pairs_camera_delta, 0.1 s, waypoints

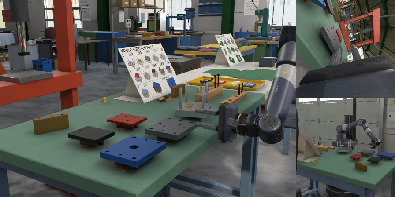R 168 62 1068, -84 -12 53, -1 -97 -23, 34. Base. Camera 1252, -1 -97 -23

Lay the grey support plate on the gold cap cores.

position x=-1 y=+18 z=+4 rotation rx=-0.3 ry=+0.2 rz=+0.1 | base forward=+0 left=-1 turn_left=+0.0
